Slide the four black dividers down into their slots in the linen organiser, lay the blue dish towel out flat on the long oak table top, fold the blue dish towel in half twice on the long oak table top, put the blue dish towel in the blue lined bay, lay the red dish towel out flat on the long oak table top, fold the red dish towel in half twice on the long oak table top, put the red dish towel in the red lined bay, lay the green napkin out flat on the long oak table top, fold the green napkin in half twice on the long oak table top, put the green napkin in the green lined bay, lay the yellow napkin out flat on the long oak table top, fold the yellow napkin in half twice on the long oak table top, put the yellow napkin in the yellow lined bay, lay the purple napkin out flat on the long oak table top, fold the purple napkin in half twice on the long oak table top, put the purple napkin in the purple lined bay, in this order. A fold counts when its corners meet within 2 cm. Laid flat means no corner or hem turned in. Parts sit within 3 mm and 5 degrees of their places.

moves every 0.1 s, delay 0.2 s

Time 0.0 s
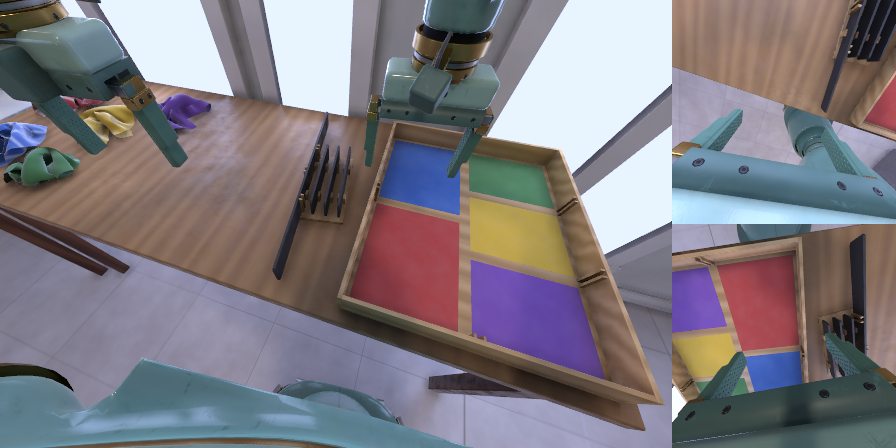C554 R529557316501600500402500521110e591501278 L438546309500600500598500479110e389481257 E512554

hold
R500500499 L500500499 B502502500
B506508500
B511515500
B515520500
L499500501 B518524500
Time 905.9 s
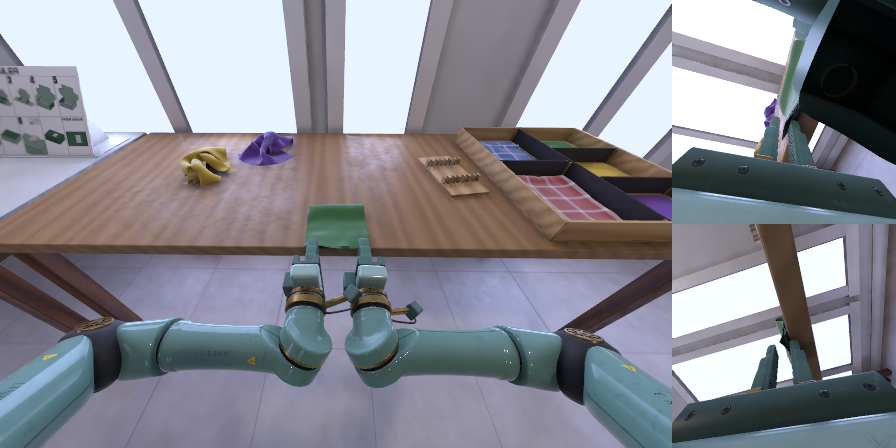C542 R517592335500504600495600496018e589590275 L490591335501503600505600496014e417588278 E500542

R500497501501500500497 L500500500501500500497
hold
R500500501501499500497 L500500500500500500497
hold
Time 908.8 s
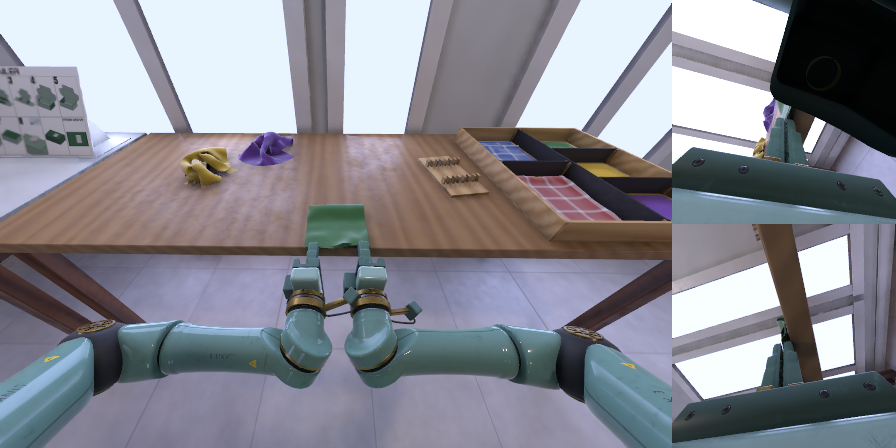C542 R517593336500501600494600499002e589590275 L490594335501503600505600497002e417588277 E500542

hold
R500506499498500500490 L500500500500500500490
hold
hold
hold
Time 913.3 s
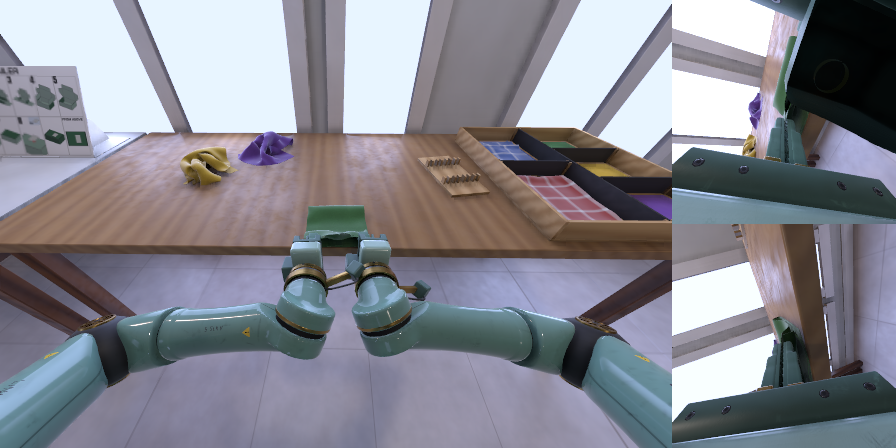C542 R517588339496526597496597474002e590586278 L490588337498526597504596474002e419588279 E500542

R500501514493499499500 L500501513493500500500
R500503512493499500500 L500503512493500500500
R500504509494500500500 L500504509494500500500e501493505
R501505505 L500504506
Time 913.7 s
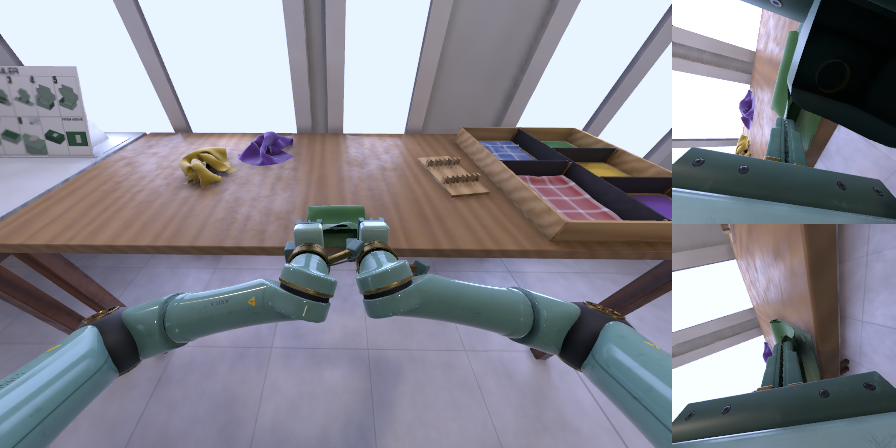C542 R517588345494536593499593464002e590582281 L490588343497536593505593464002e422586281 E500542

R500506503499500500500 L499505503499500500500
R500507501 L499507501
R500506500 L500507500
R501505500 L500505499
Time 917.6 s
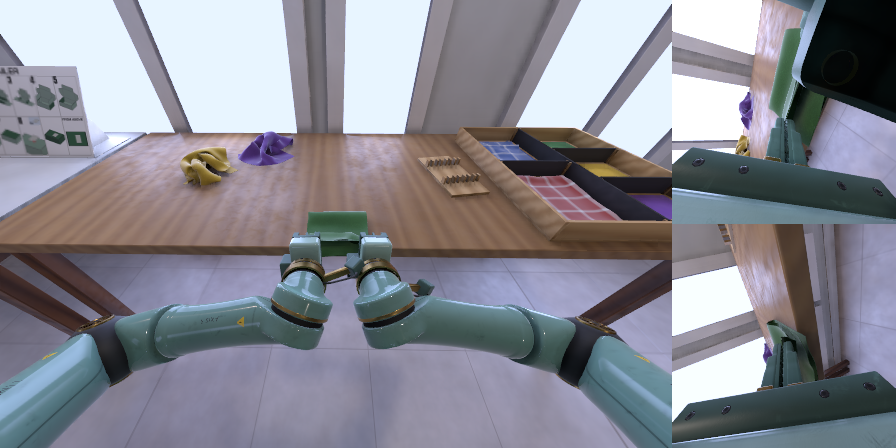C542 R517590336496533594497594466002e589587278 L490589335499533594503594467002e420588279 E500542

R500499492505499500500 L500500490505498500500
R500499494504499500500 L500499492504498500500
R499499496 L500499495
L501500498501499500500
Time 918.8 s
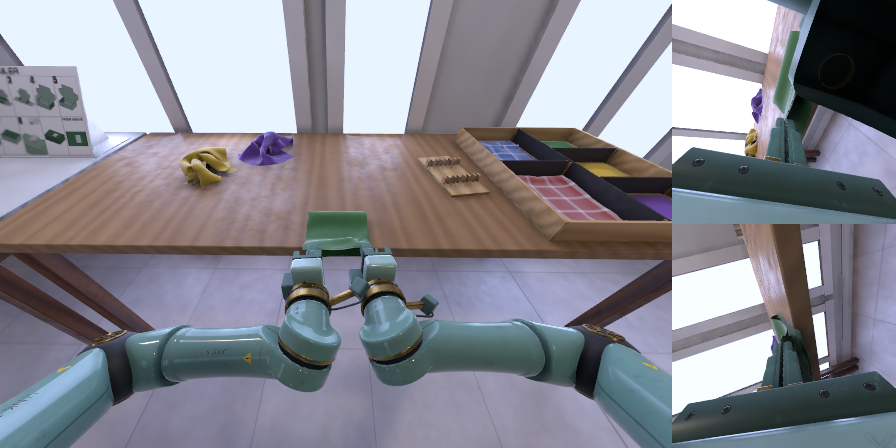C542 R517589331493522597498597478002e592588275 L490589329495522597505597478002e422593275 E500542

R500502497507501501500e499501500 L500502497506501501500e495496502
R500502496505501500500 L500501498505501500500
R500501497503501500500
L500500499501500500500
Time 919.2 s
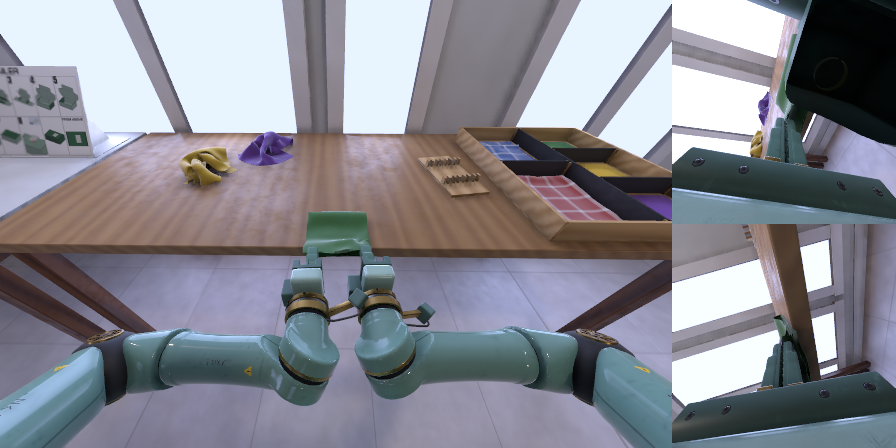C542 R517590330496513599497599487002e592589274 L490590328497513599503599487002e420592275 E500542

L500500499501500500500
hold
L500499500
R500499499500500500514 L500499500500500500514
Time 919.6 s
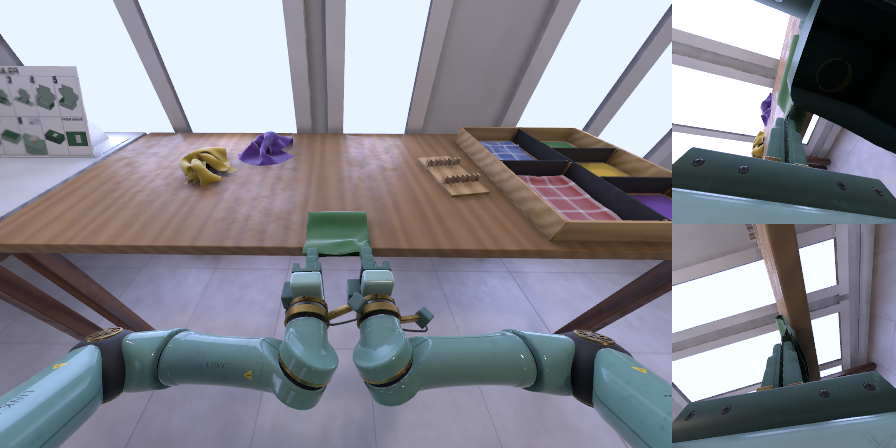C542 R517591329497510599497599489002e591590274 L490590328497510599504599490002e419591276 E500542

hold
hold
hold
hold
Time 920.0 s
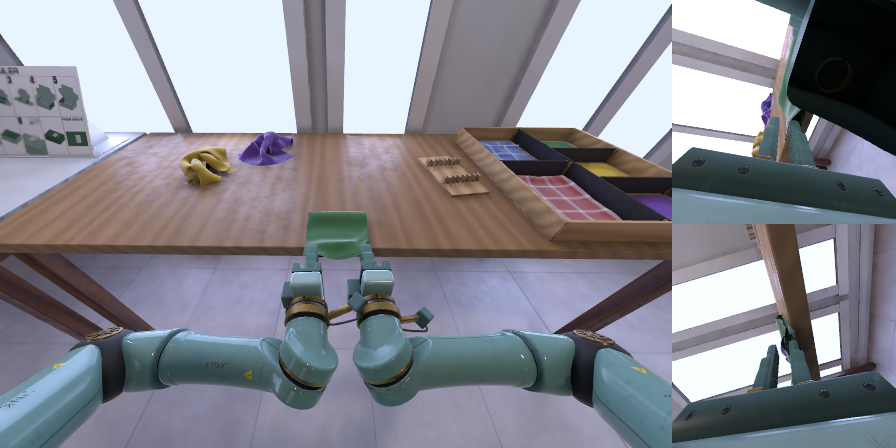C542 R517591329497511599497599489016e591590274 L490590328497510599504599490016e419591276 E500542

hold
R500499498501500500500 L500499498
R500499497 L500499496501501500500
R500499493501501501500 L500499493
R500499490502502501500 L499499491502501499500
R500498489502502501500 L500500491502502499500
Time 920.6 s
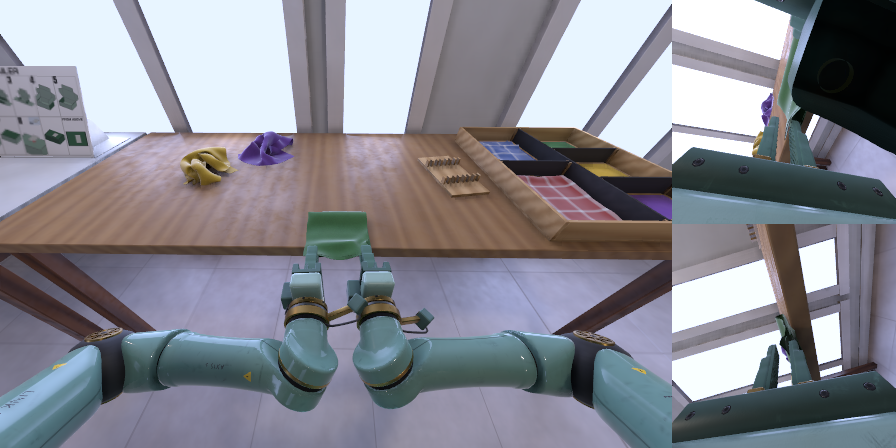C542 R517591329497510599497599490016e591590274 L490590327498510600504599490016e419591275 E500542

R500499490 L500500492
R500499492501501500500 L500499493501501499500
R499500494501501500500 L500499495
R499500497501501500500
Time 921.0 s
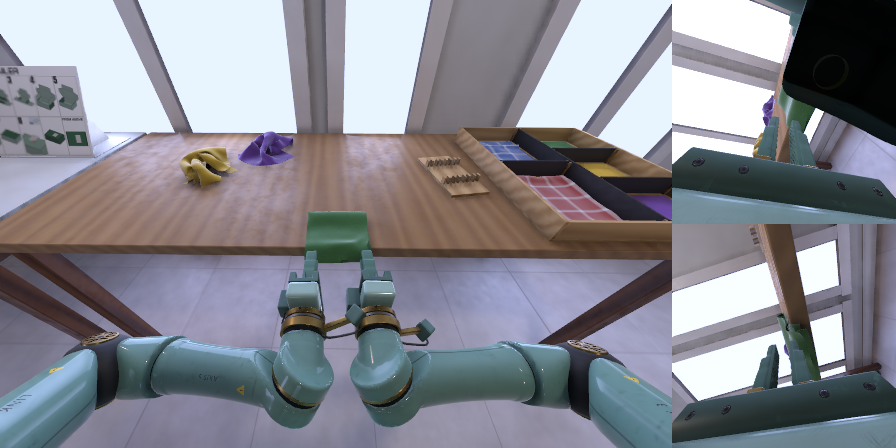C542 R517590325499508600495600492016e590593271 L490590324500508600504600492016e418592274 E500542

L500500499
hold
hold
R500501500500500500540 L500501499501500500540
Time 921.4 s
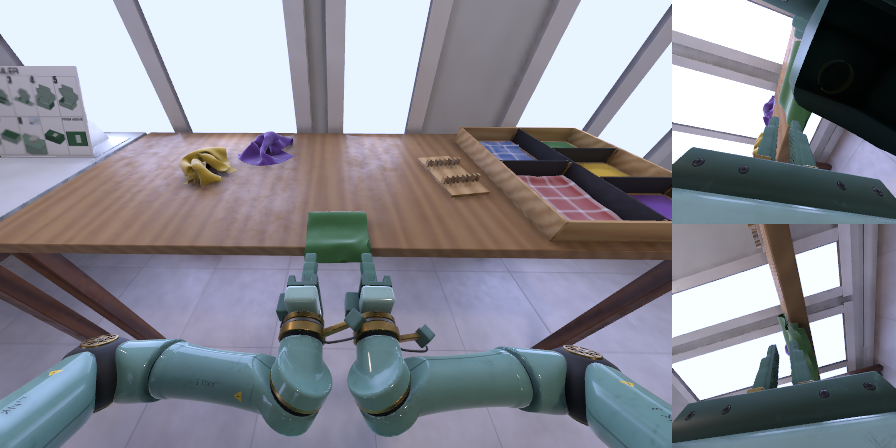C542 R517590323500507600495600493016e589594270 L490590323501507600505600493016e417593273 E500542

R500502500501500500540 L500502500501500500540
R500504500501500500538 L500505500501500500540
R500506500501500500500 L500507500502500500513
R500507500502500500500 L500507501
R500507500502500500500 L500506501501500500500
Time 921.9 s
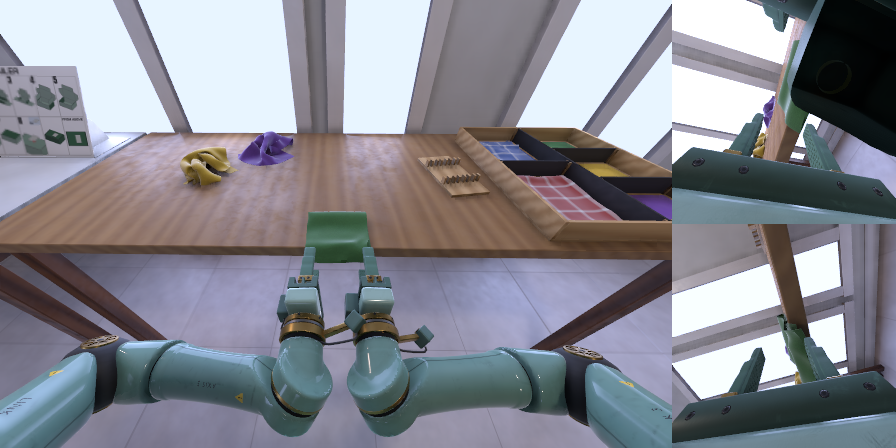C542 R517592323500506600495600494063e589595270 L490591323501506600505600494056e417593273 E500542

R500506500 L500505500501500500500
R500503500 L500503500501500500500
hold
R500500500501500500500
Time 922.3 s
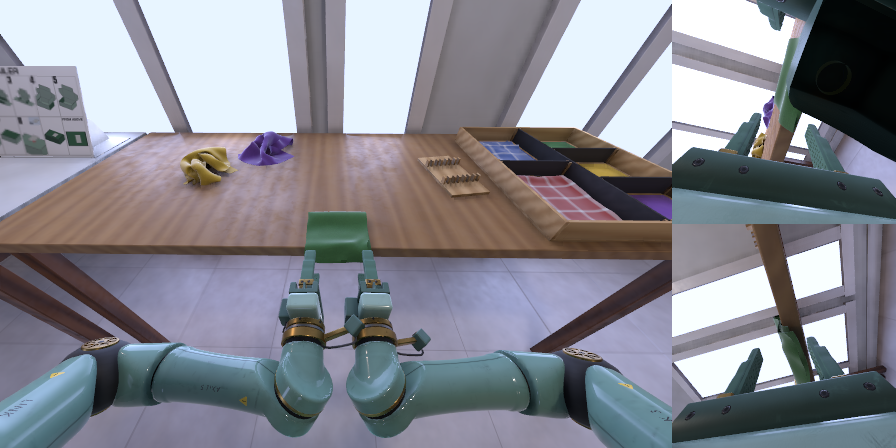C542 R517595323500504600495600496062e589595269 L490594323501504600505600496062e417593273 E500542

hold
R500499499500500500500
R500499499
R500499502e500496504 L500499502
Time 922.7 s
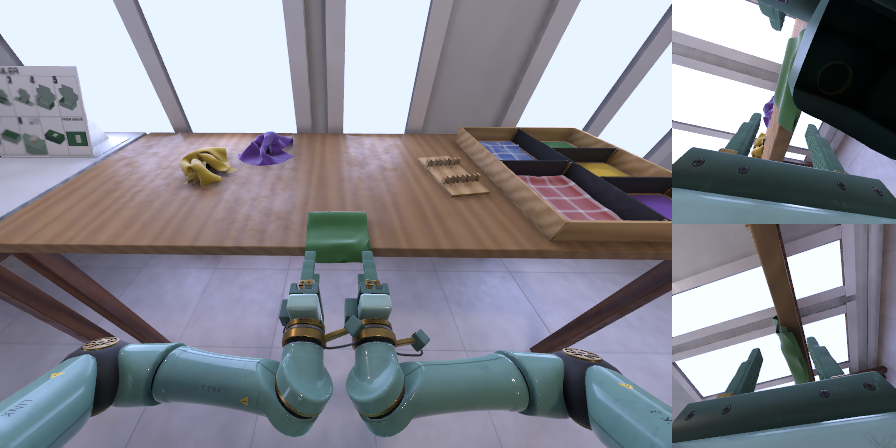C542 R517595324500503600495600497062e589595269 L490595323501503600505600497062e417593273 E500542

R500500506 L500500505
R500500511 L500500510e499493507
R500500515 L500500515e499491509
R500500517 L499500518e499491509
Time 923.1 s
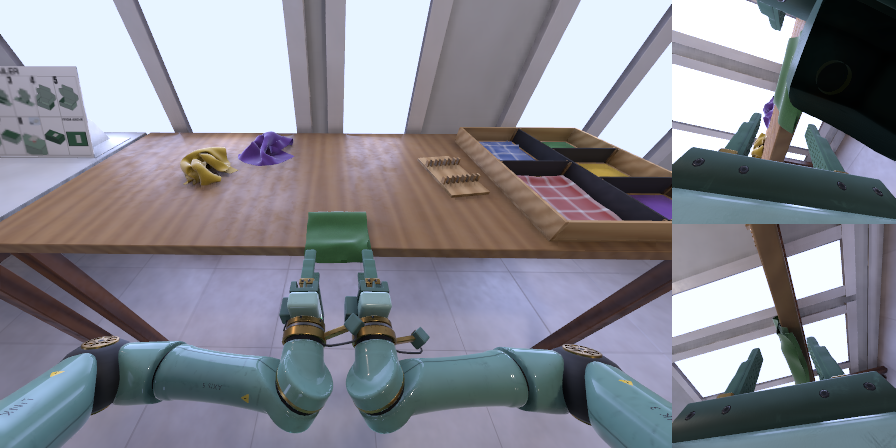C542 R517595325500503600495600497062e589594271 L490595325501503600505600497062e417593273 E500542

R500498517 L499499517e499491508
R500497514 L500497513
R500495509 L500495508
R499494503 L500493503
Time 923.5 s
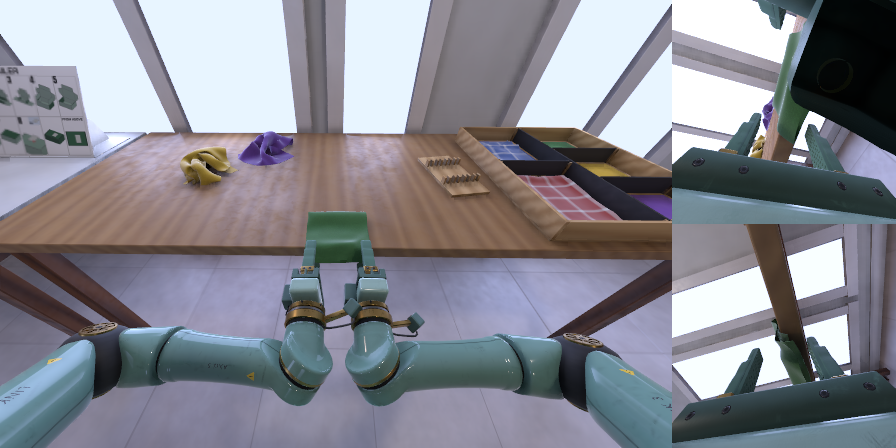C542 R517595332500503600495600497062e589591274 L490595332501503600505600497062e417589277 E500542

R499492499 L500492499
R500491497 L500492497
R501492496 L500492496
R501492496 L501492496
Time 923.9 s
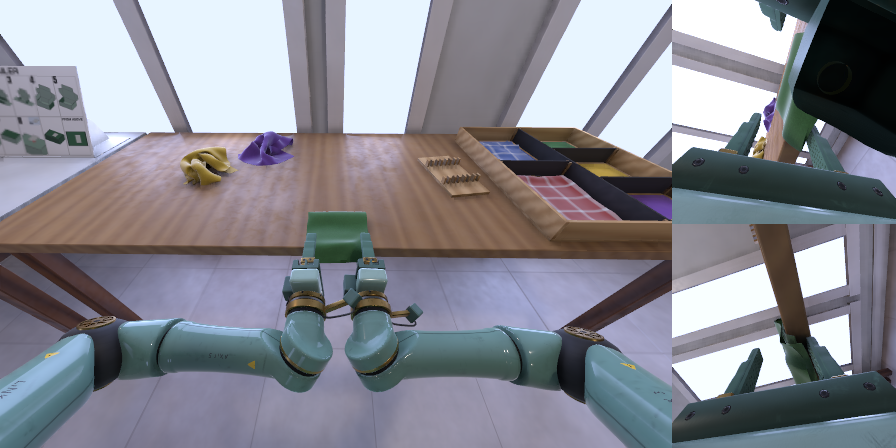C542 R517593334500503600495600497062e589590275 L490592334501503600505600497062e417587278 E500542

R500492497 L501492497
R500494499 L501494499
R500496501 L500497502
R501498503 L500498503
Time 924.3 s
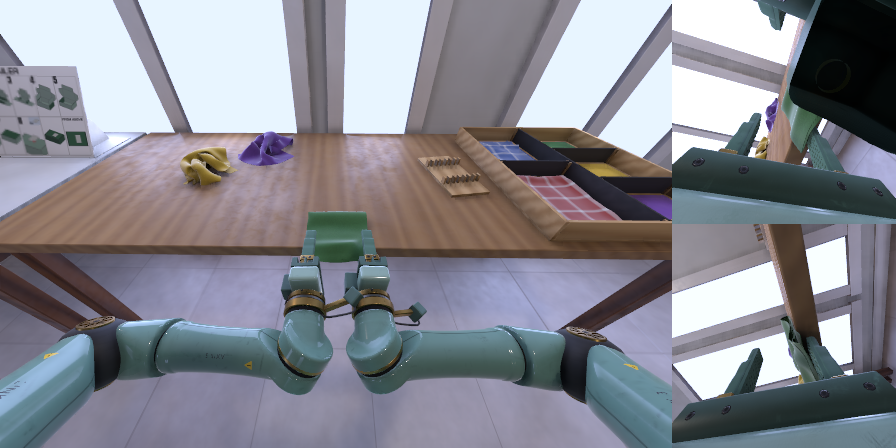C542 R517589333500503600495600497062e589590275 L490589333501503600505600497062e417587278 E500542

L500499502
R500499501
hold
hold
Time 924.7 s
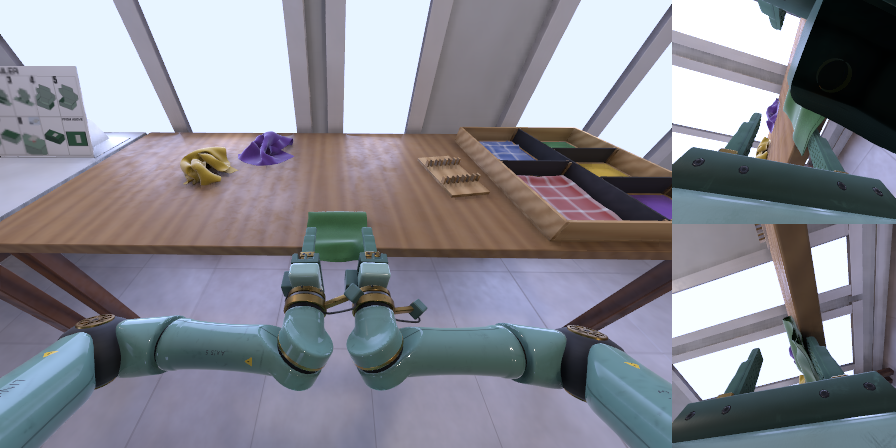C542 R517589334500503600495600497062e589589275 L490588334501503600505600497062e417587279 E500542

hold
R500499499500500500497 L500500500500500500497
R500500499
R500500499500500500497
L500499499500500500497
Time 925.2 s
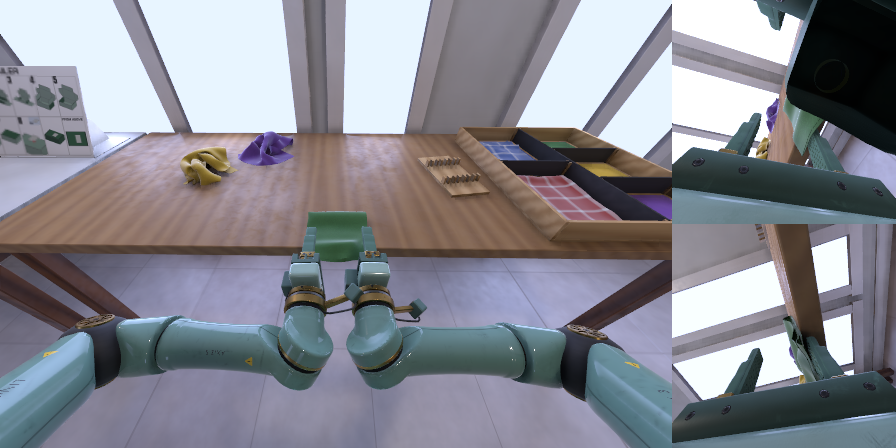C542 R517588334500503600495600497059e589589275 L490589334501503600505600497062e417587279 E500542

R500499500500500500497
L500499500500500500497
R500500499500500500497
R500500499 L500499499500500500497
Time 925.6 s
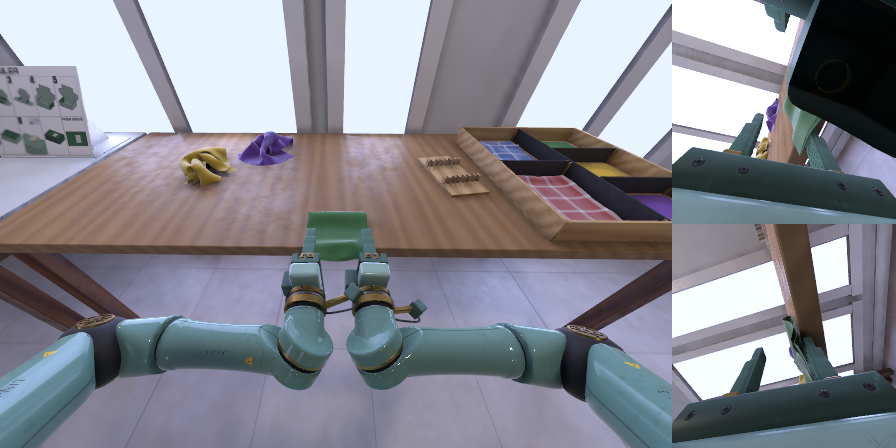C542 R517589334500503600495600497053e589589275 L490588334501503600505600497056e417587279 E500542

R500499499500500500497
L500500500500500500497
R500499500500500500497 L500500500
L500499499500500500497
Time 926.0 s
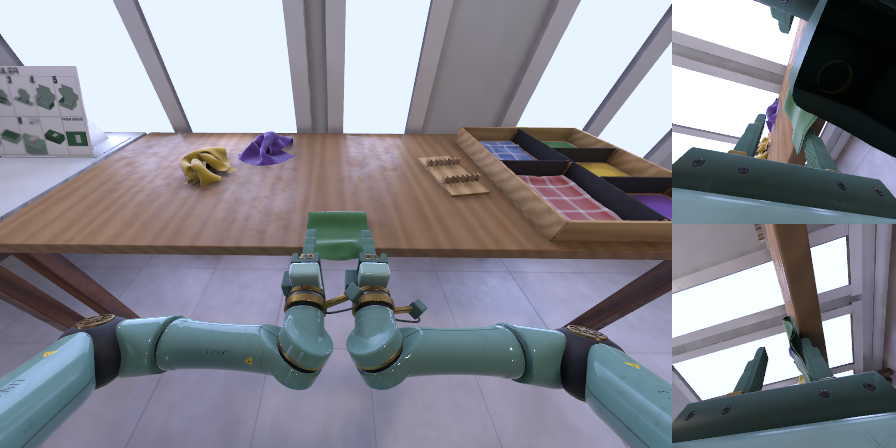C542 R517589334500503600495600497047e589589275 L490588334501503600505600496050e417587279 E500542

R500499500500500500497 L500499499
L500499500501500500497
R500500499501500500497
L500500499500500500497
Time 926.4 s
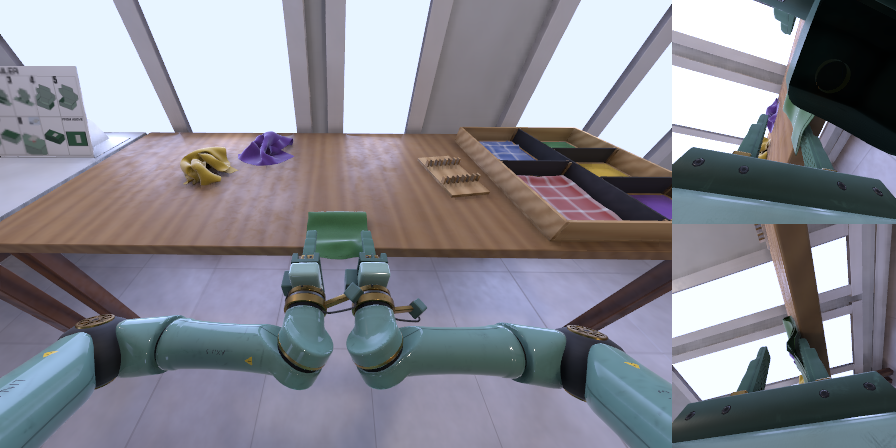C542 R517589334500504600495600496041e589589275 L490588334501504600505600496044e417587279 E500542

R500500499500500500497
L500499499500500500497
R500499500500500500497
L500499500500500500497
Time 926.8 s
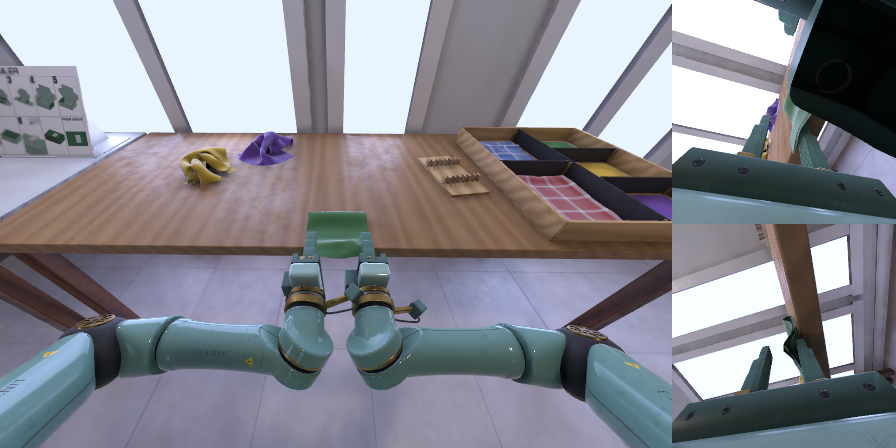C542 R517589334500503600495600497035e589589275 L490589334501503600505600497038e417587279 E500542

R500499499500500500497
L500500499500500500497
R500499499500500500497
L500499499500500500497
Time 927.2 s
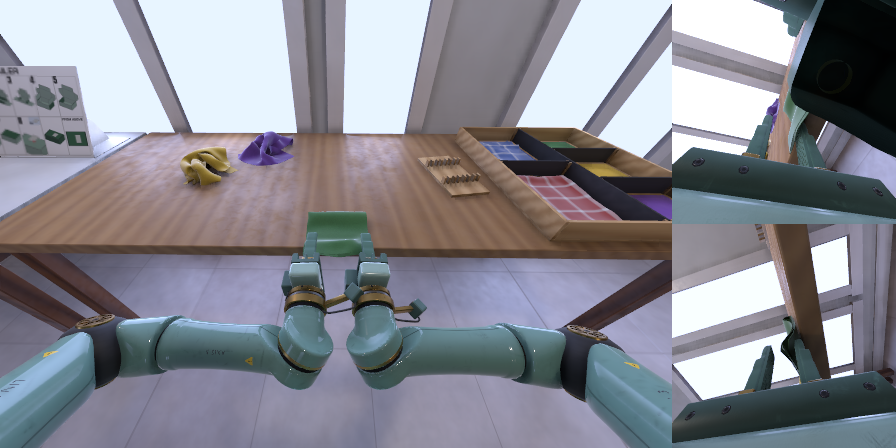C542 R517589334500503600495600497029e589589275 L490588334501503600505600497032e417587279 E500542

R500499500500500500497 L500499500
L500499500500500500497
R500500500500500500497
L500499499500500500497
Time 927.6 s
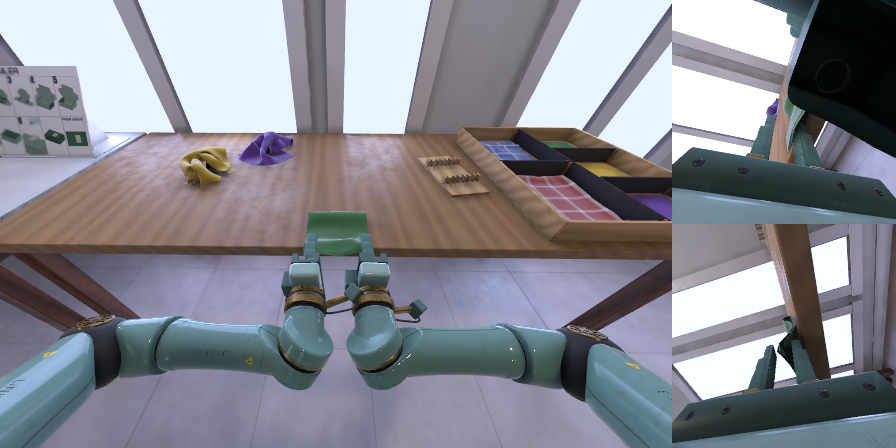C542 R517589334500503600495600497023e589589275 L490588334501503600505600497026e417587279 E500542

R500499499500500500497
L500500499500500500497
R500499499500500500497
L500500500500500500497
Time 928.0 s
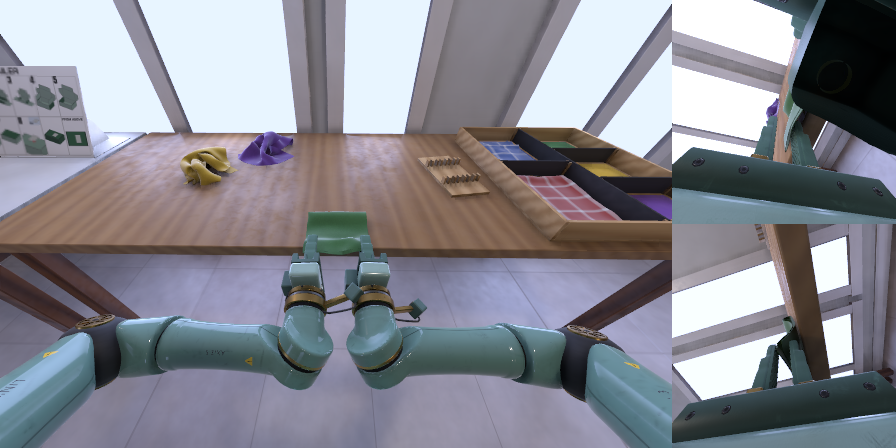C542 R517589334500503600495600497017e589589275 L490588334501503600505600497020e417587278 E500542

R500500500500500500497 L500499500
L500499500500500500497
R500499499500500500497
L500499499500500500497
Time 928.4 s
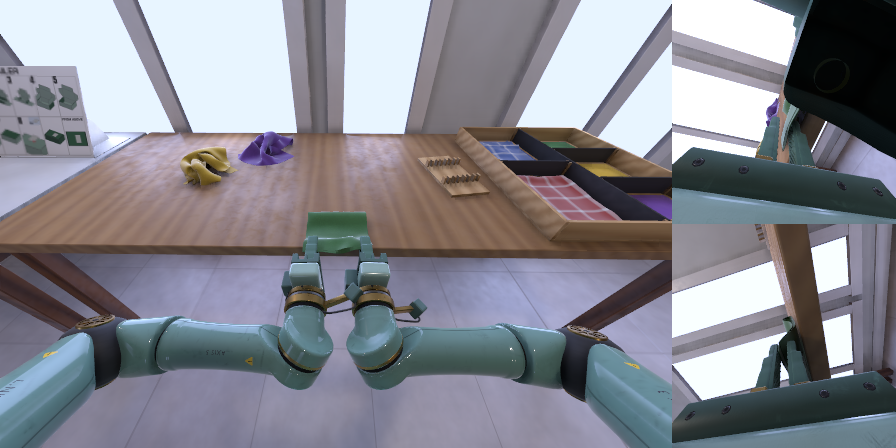C542 R517589334500504600495600496011e589589275 L490589334501503600505600497014e417587278 E500542

R500499499500500500497
L500499499500500500497
hold
hold
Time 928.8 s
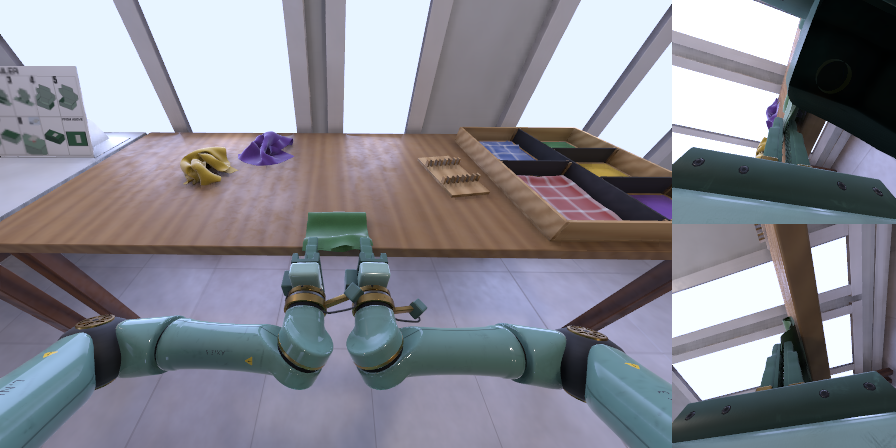C542 R517589334500504600495600496003e589589275 L490588334501504600505600496006e417587278 E500542

R500500500 L500500500
R500501500501500500507e500497502 L500501500
R500502499 L500501500501500500507
R500502499500500500500 L500502499
L500502499
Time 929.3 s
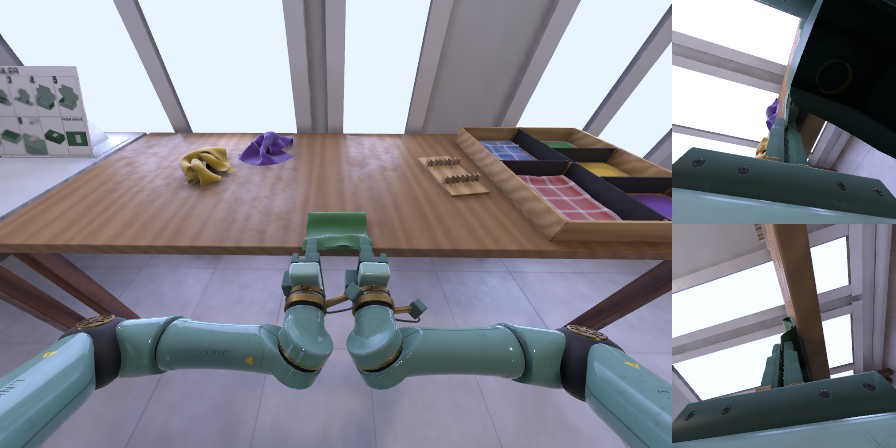C542 R517589334500503600495600497003e589589276 L490589334501504600505600496003e417587278 E500542

R500501500
R500502500 L500501500
L500502499
R500501499 L500502499
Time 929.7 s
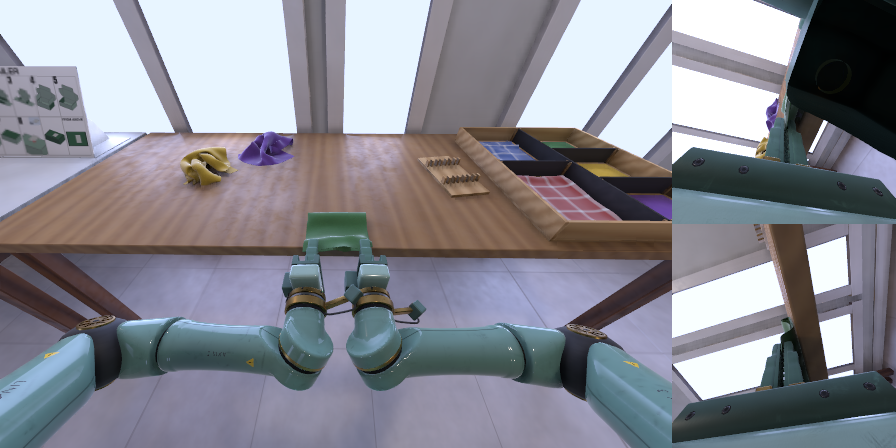C542 R517590334500503600495600497003e589589276 L490590334501503600505600497003e417587278 E500542

R500501499 L500501499
R500502500 L500501499
L500501500
R499501499 L500501500e500497503
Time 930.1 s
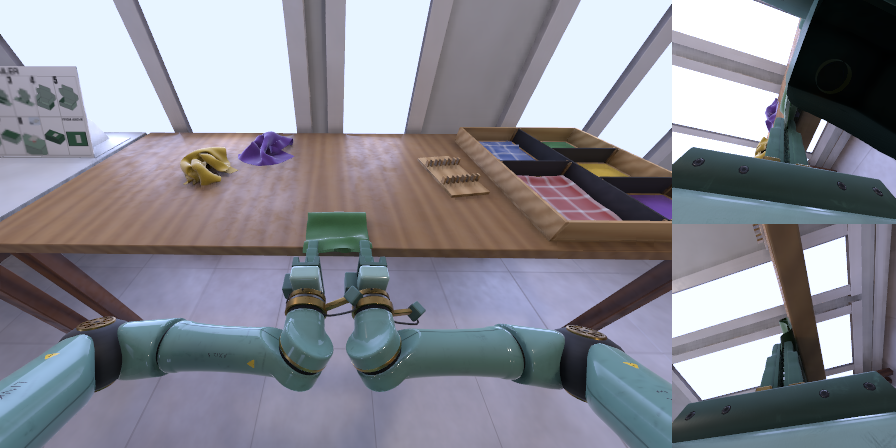C542 R517591334500503600495600497003e589589275 L490591334501503600505600497003e417588278 E500542

R499502499 L500501500
R500502500 L500501500
R500501499 L500501499
R500501499 L500502499
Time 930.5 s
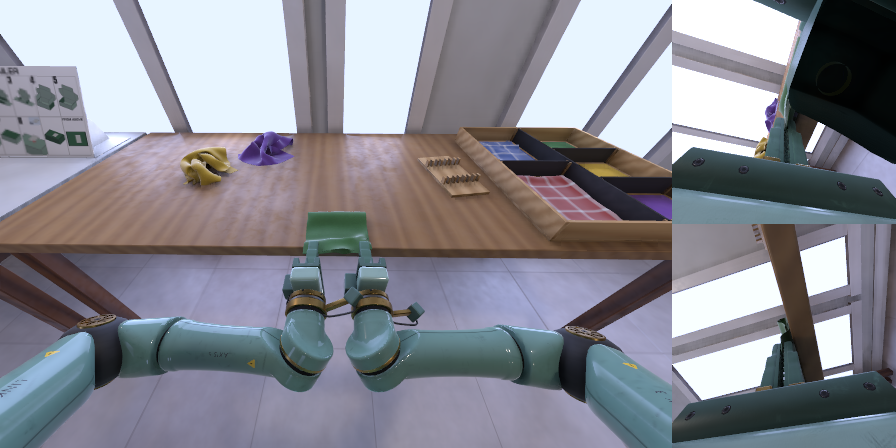C542 R517592334500503600495600497003e589589275 L490591334501503600505600497003e417587279 E500542

R500502500
R500502500 L500502500
L500502499
R500501499 L500502499
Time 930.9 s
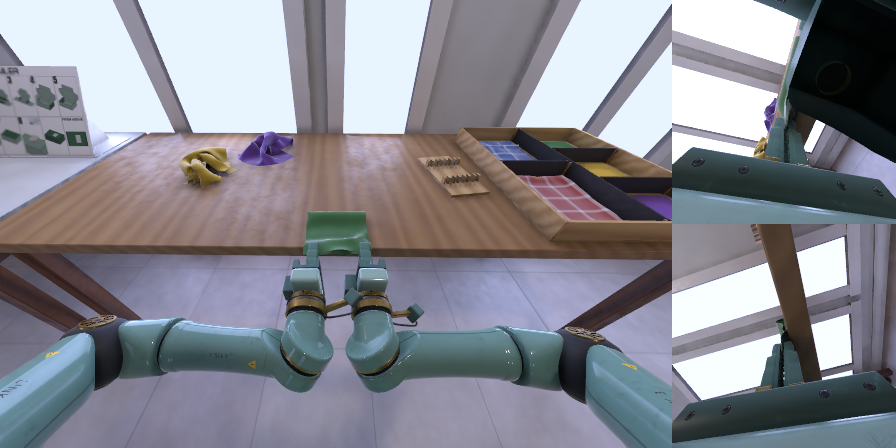C542 R517593334500503600495600497003e589590275 L490592334501503600505600497003e417587278 E500542

R500502499
R500502499 L500502500
R500502500
L500501499
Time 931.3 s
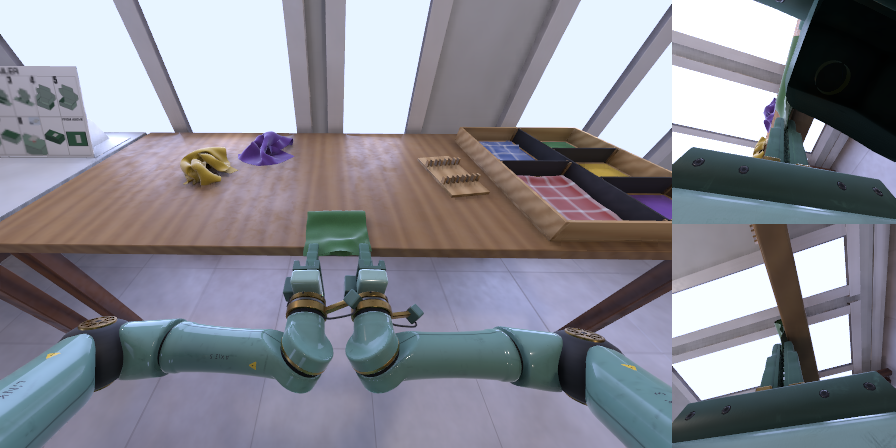C542 R517594334500503600495600497003e589590275 L490593334501503600505600497003e417587278 E500542

R500501499
hold
hold
hold
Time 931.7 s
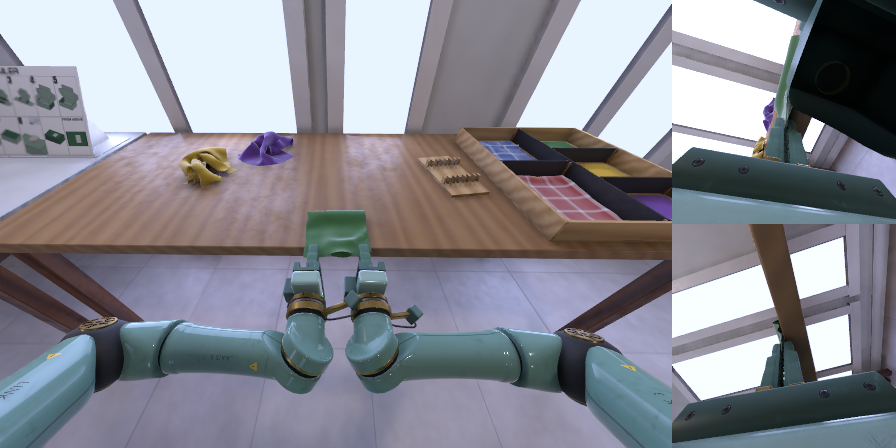C542 R517594334500503600495600497003e589590274 L490594334501503600505600497003e417588278 E500542

R500499500500500500490 L500500500500500500490
hold
hold
hold
hold
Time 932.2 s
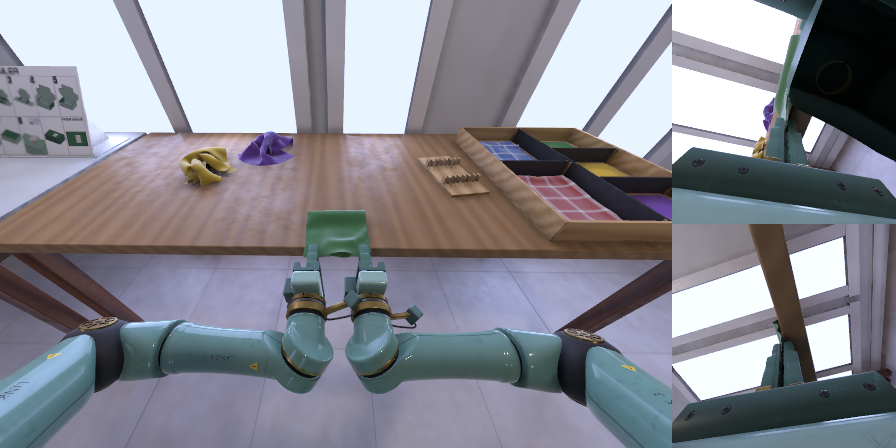C542 R517594334500503600495600497003e589590274 L490594334501503600505600497003e417588278 E500542

hold
R500498500499500500500 L500497500499500500500
R500495500498500500500 L500495501498500500500
R500492502496500500500 L500493502496500500500
R500490503495500500500 L500490503494500500500
R500488503494500500500 L500488503494501500500
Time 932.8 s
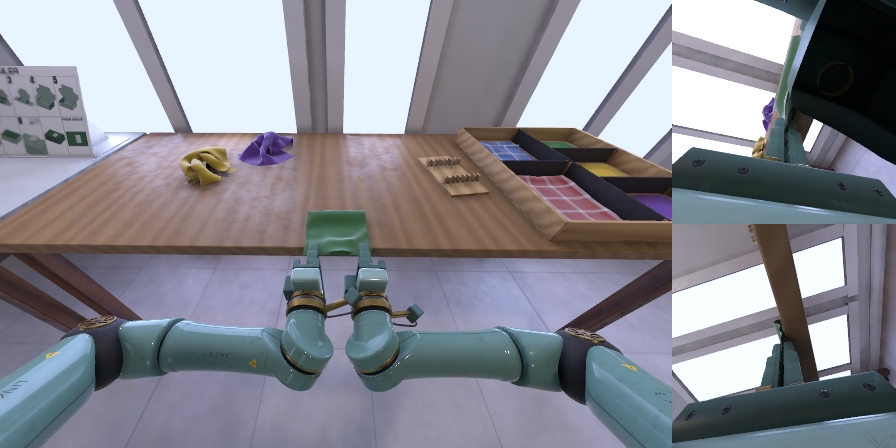C542 R517593335500505600495600495003e589590275 L490593335501505600505600495003e417587278 E500542

R500488503493499500500e500493506 L500487503494501500500
R500488504494499500500e500492507 L500487503494500500500
R500489504494500500500 L500488503494500500500
R500491502495500500500 L500492502495500500500
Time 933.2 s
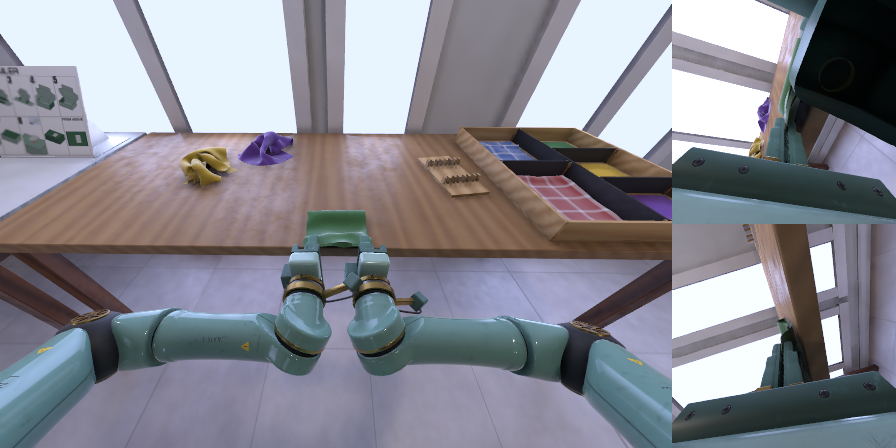C542 R517588336499515599495599485003e589588277 L490588336502514599505599485003e417585280 E500542

R500494501 L500495501
R500497500 L501497500499500500500
hold
hold
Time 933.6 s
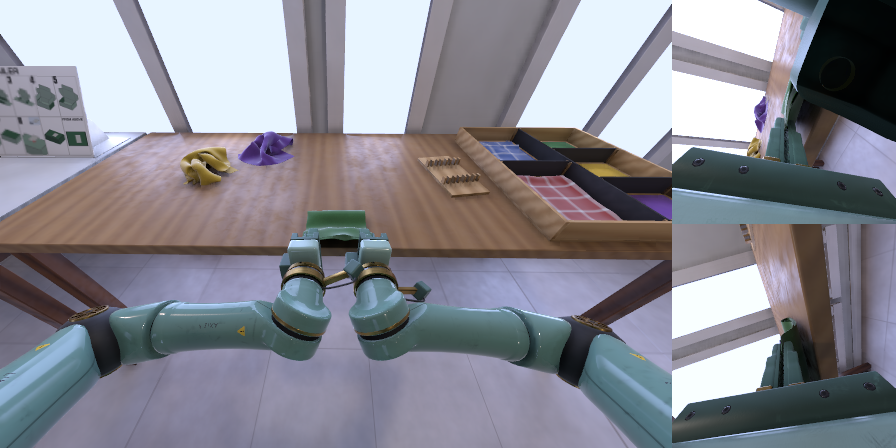C542 R517585337499520598495598480003e589586278 L490585337501520598505598480003e417584281 E500542

hold
R500499500499500500500
hold
R500497501499500500500 L500497501499500500500
R500493503498500500500 L500493503498500500500
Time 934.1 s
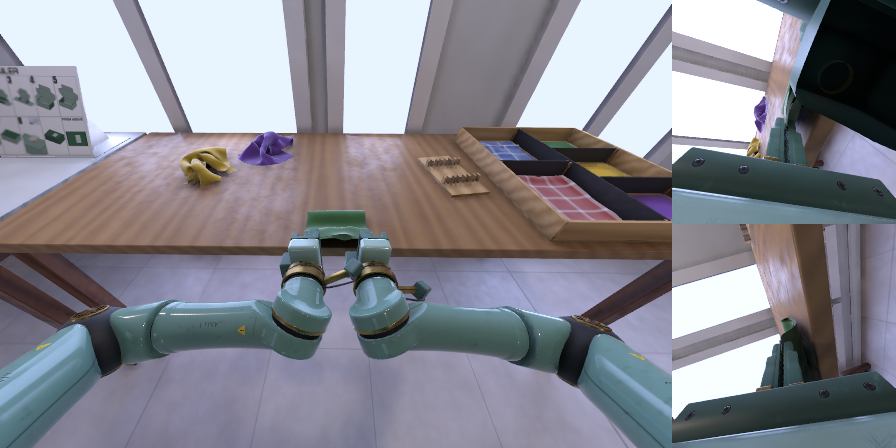C542 R517585337499521598495598479003e588586278 L490585337502520598505598479003e418584281 E500542

R500487507495500500500 L500487508495500500500e501490507
R500482511492500500500 L499482513492501500500e502485511
R501479513491499500500 L500478515491501500500e504485512
R500477514490499500500 L500477515490501500500e507485511
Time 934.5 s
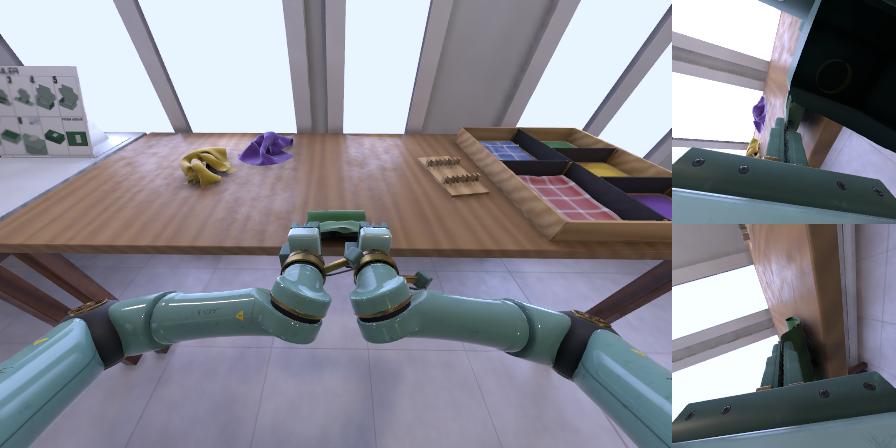C542 R517582340499526597495596474003e588585280 L490581340502526597505597474003e418582282 E500542

R501475515490500500500 L500475514490501500500e508484511
R501475515490500501500 L500475513490500500500e510484512
R501476515491499501500 L500476514491500500500
R500476515492499500500 L500475514491501500500
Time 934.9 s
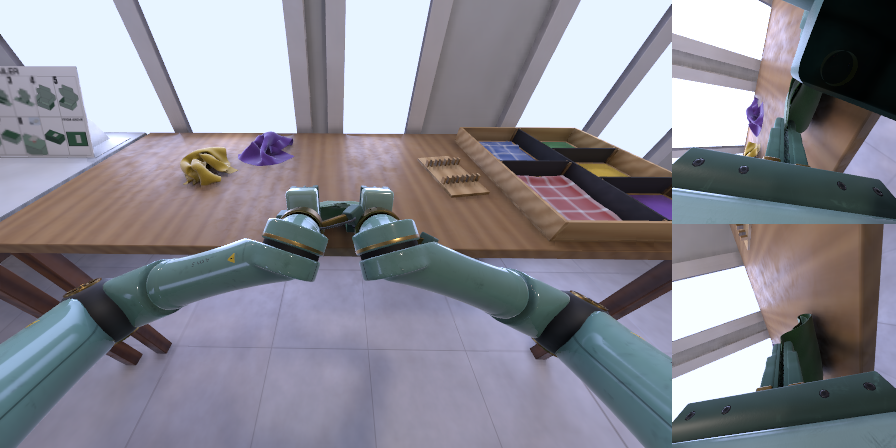C542 R517572347498540592495591460003e584580285 L490571347503540592504592460003e421576288 E500542

R500475515493500500500e490479513 L499474515492501500500
R500475515493500500500 L499475515493500500500
R501475516493499500500 L500476515494500500500
R501475516493499500500 L500476515494500500500
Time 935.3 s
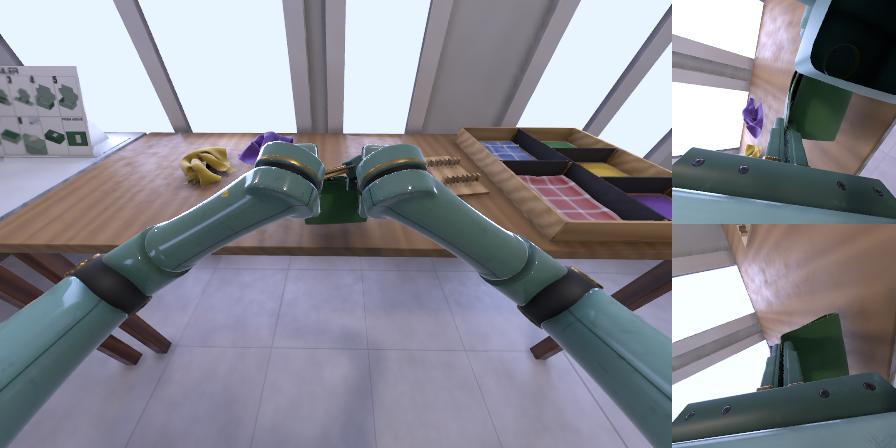C542 R517561354498551586495586449003e579572290 L490561353503551586504586448003e425568292 E500542

R501476516494500500500 L499476516494500500500
R500476515494500500500 L499476516494501500500
R500476514494500500500 L500476515494501500500
R500477514494500500500 L501477515494500500500
